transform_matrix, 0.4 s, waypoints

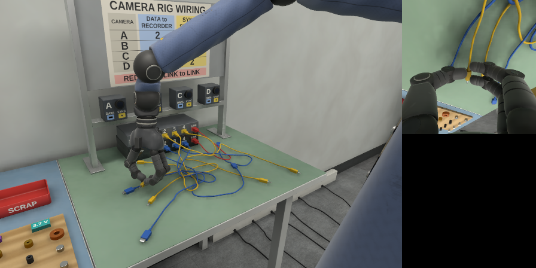R 758 95 838, -12 11 -99, -83 -56 3, 4, tips 0 -15 159, 15 10 160, -15 13 160. Base. Camera 63 336 1296, 78 -50 -38, -53 -85 2
matrix: 0.552 -0.826 -0.117 0.758 -0.818 -0.563 0.115 0.095 -0.160 0.032 -0.987 0.838; gripper: 0.004; thumb: 0.000 -0.015 0.159; index: 0.015 0.010 0.160; middle: -0.015 0.013 0.160
base: 0.000 0.000 0.000

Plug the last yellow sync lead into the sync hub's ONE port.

matrix: 0.446 -0.891 -0.085 0.763 -0.881 -0.454 0.135 0.088 -0.158 0.014 -0.987 0.860; gripper: 0.000; thumb: 0.000 -0.006 0.154; index: 0.015 0.003 0.157; middle: -0.015 0.006 0.156
